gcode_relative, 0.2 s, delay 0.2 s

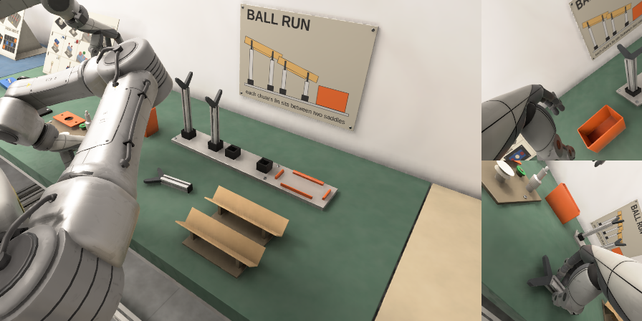R 367 220 828, 2 -37 -93, 100 5 0, 19, tips 15 31 134, 26 65 136, 7 67 135, -11 43 71. L 610 427 1013, 0 0 -100, -100 -2 0, 69, tips 12 -8 134, 25 -94 135, 7 -94 135, -11 -44 71. Base. Camera 41 -498 1387, 65 49 -58, 61 -79 1

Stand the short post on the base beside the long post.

T1 G91 G1 X4.2 Y-5.1 Z16.3 A2.6 B-0.2 C0.0 S0.0
T1 M100 (thumb) 0.1 5.0 -2.2
T1 M100 (index) -0.7 -4.6 -1.7
T1 M100 (middle) 0.1 -3.0 -1.0
T1 M100 (ring) 0.0 0.0 -1.4
T2 G91 G1 X0.0 Y0.0 Z0.0 A0.0 B0.0 C0.0 S69.0
